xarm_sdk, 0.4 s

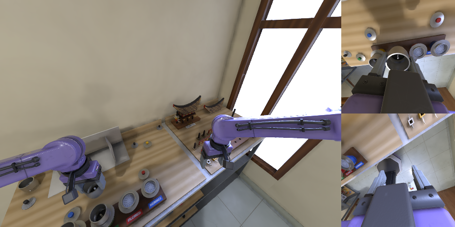R 391 -242 245, 0 0 -100, 0 -100 0, 74. L 388 238 232, 0 1 -100, 2 -100 -1, 59. Base. Camera 137 -15 715, 80 -14 -58, -18 -98 0
right.set_servo_cartesian([391.0, -241.8, 245.5, 179.8, -0.2, 0.0])
right.set_gripper_position(667)
left.set_servo_cartesian([388.0, 237.6, 231.8, -179.4, 0.1, 1.4])
left.set_gripper_position(530)
base.move(0.0, 0.0, 0.0)

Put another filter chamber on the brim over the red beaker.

right.set_servo_cartesian([391.0, -241.8, 245.4, 179.9, -0.2, 0.0])
left.set_servo_cartesian([371.6, 140.9, 188.4, -180.0, 0.2, 1.3])
left.set_gripper_position(413)
